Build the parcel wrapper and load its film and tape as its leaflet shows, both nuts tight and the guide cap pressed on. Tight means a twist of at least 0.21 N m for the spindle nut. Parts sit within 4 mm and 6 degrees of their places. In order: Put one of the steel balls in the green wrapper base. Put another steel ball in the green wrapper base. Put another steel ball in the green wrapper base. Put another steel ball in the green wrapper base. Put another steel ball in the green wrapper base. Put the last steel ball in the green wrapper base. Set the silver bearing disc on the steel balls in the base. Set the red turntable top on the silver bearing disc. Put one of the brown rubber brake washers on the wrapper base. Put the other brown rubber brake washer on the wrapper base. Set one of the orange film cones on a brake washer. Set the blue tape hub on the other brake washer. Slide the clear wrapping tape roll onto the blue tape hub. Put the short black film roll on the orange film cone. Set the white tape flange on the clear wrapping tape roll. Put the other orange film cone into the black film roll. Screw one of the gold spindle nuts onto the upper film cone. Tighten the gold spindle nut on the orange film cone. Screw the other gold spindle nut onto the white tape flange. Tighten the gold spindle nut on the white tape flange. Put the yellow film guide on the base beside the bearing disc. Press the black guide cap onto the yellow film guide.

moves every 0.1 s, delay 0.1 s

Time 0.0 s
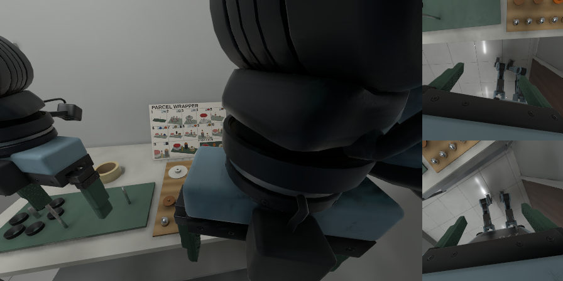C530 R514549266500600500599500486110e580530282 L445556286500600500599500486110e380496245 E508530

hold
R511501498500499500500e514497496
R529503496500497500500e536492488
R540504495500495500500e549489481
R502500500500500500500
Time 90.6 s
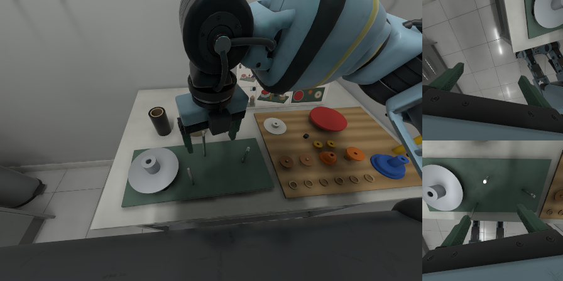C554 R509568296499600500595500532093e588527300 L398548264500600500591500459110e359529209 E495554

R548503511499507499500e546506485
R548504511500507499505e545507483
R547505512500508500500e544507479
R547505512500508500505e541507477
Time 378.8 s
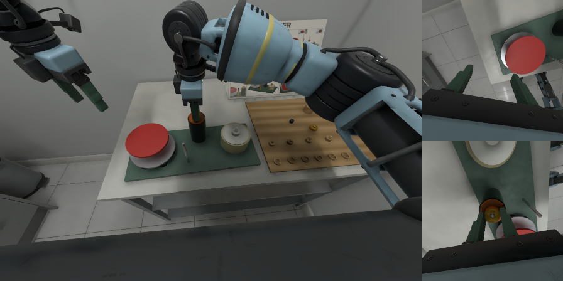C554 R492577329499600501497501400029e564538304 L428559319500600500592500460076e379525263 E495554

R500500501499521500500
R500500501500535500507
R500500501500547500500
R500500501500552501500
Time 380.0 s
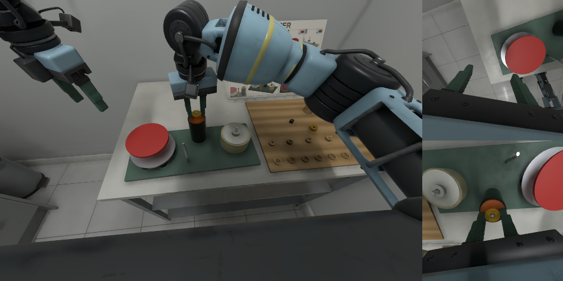C554 R492577329499600501402499479030e564538304 L428559319500600500592500460076e379525263 E495554

R502501501499547500500
R501501502500552500500
R501501501500553500507e502492500
R501501500500554500500e503489500
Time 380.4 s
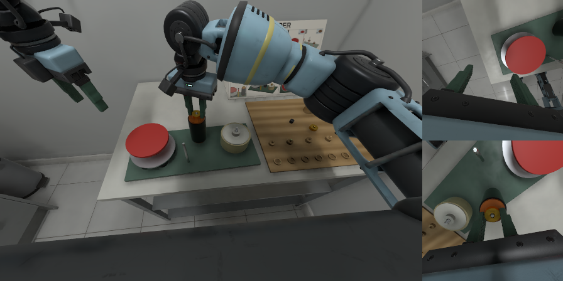C554 R492578329499600501413499550030e564537304 L428559319500600500592500460076e379525263 E495554

R501500500499550500507e503494499
R501500500499536501500
R501500500500523501507
R500500500500518500507
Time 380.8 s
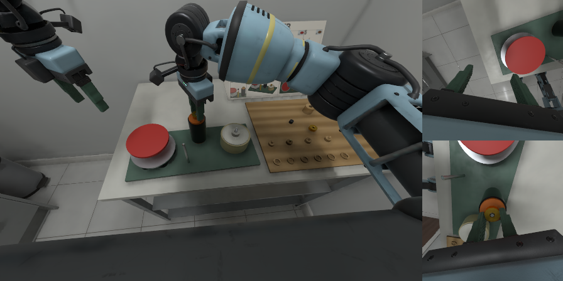C554 R493578329499600500453499588028e565537304 L428560319500600500592500460076e379525263 E495554

R500500500500518500500
R500500500500518500507
R500500500500516500500
R500500500500509500500
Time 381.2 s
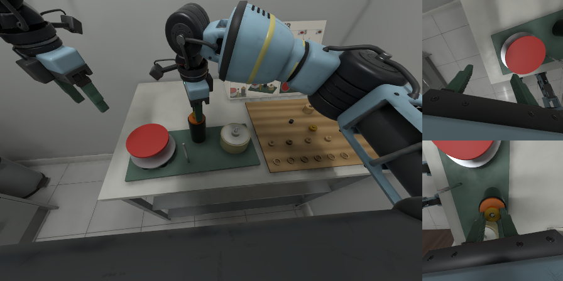C554 R493578329500600500477500597030e565537304 L428560319500600500592500460076e379525263 E495554

hold
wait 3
R499500500500501500514
R499500500500501500511
hold
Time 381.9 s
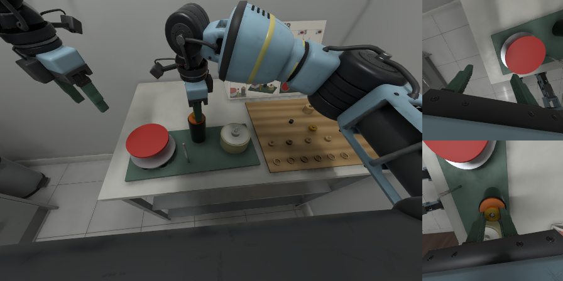C554 R493578329500600500480500598041e565537304 L428560319500600500592500460076e379525263 E495554

hold
R500500500500494501500
R500500500500476500500
R500500500501461500500
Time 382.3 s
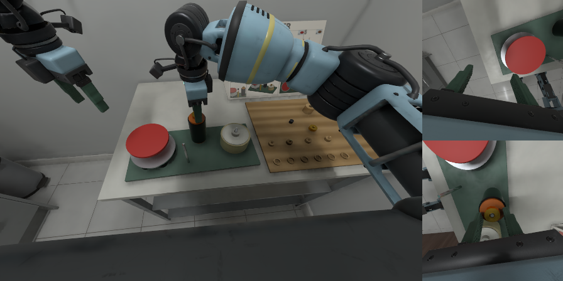C554 R493578329499600500472499596040e565537304 L428560319500600500592500460076e379525263 E495554

R499500500501455500500
R499499500500454500500
R499500499500453500500
R500500499501453500500
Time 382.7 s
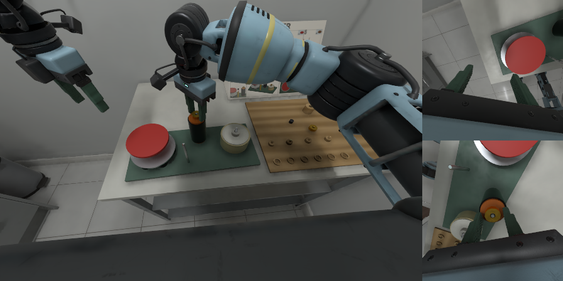C554 R492578329499600500418499558040e565537304 L428560319500600500592500460076e379525263 E495554

R500500500501453500500
R500500501501454500500
R499500500500454499500
R500500500500453499500
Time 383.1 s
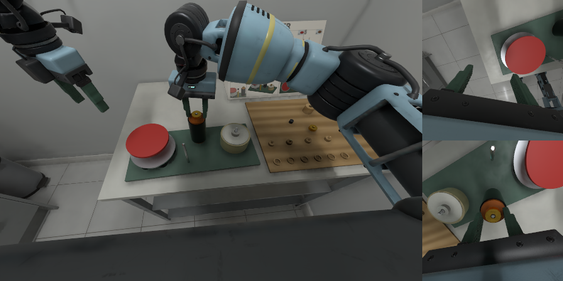C554 R492578329499600501400499492040e565537304 L428560319500600500592500460076e379525263 E495554

R500500500500453500500
R500500500501454500500
R499500500501454500500
R499499500500453500500
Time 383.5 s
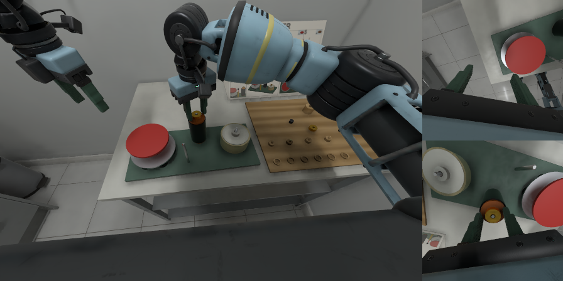C554 R492578329499600501429500429040e564536304 L428560319500600500592500460076e379525263 E495554

R500500500500453500500
R500500500500454500500
R500500500500454500500
R500500500501459500500
